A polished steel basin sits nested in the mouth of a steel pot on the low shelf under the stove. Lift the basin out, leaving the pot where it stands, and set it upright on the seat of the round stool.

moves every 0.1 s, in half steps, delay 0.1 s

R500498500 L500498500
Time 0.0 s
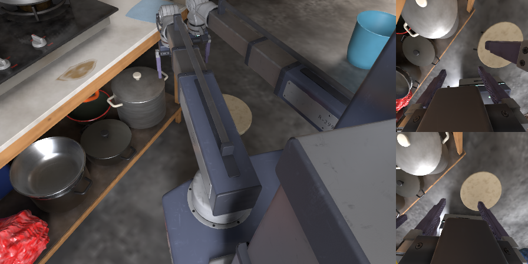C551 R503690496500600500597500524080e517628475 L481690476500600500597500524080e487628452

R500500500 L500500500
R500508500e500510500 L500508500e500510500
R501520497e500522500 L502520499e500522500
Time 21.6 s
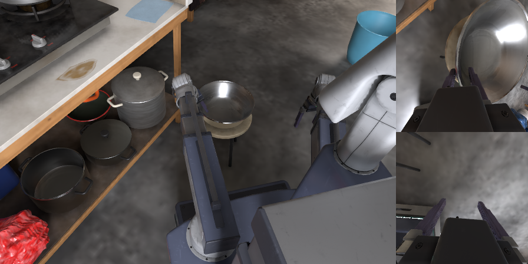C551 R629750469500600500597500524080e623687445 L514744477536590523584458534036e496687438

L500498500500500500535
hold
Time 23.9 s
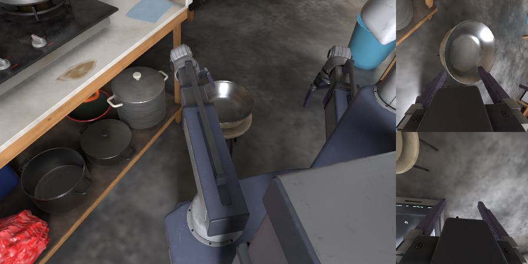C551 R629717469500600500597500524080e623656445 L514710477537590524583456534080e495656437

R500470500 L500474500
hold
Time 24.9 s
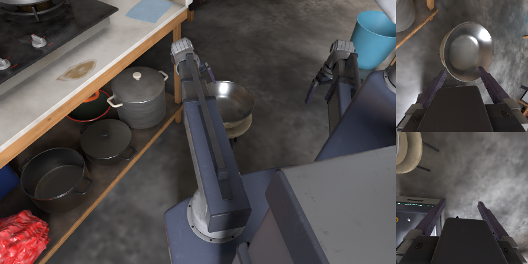C551 R629712469500600500597500524080e623650445 L514706477536590523584458534080e496650438

hold
hold
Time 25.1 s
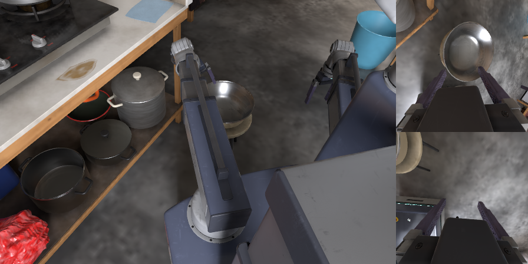C551 R629712469500600500597500524080e623650445 L514706477536590523584458534080e496650438

done
